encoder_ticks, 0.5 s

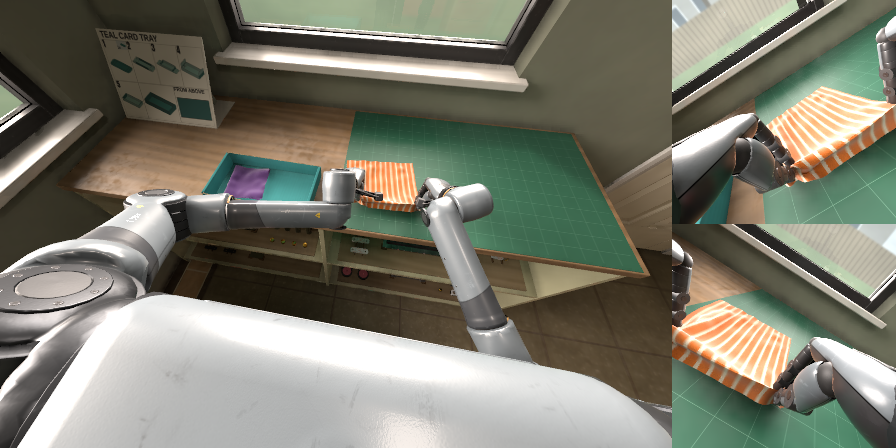R joints 2 20 -21 112 7 -64 31, 559 -175 852, 10 14 -99, 100 1 10, 0, tips 16 38 124, 24 51 125, 6 51 125, -13 47 121. L joints 42 41 -73 107 9 -65 90, 559 18 852, 10 -14 -99, -100 0 -10, 0, tips 16 -36 124, 24 -51 125, 6 -49 125, -13 -48 121. Torso joints 684. Base. Head 10 60. Camera 116 12 1421, 49 9 -87, 17 -98 0
2074,2273,1812,3319,2124,1316,2400,0,16,38,124,24,51,125,6,51,125,-13,47,121,2527,2516,1216,3264,2150,1309,3069,0,16,-36,124,24,-51,125,6,-49,125,-13,-48,121,684,0,0,2048,2162,2731

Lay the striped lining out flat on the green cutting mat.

2071,2274,1810,3322,2126,1309,2400,0,18,51,120,23,43,121,6,46,123,-13,48,121,2533,2521,1207,3270,2157,1304,3074,0,18,-49,120,23,-43,122,6,-46,123,-13,-48,121,684,0,0,2048,2160,2730
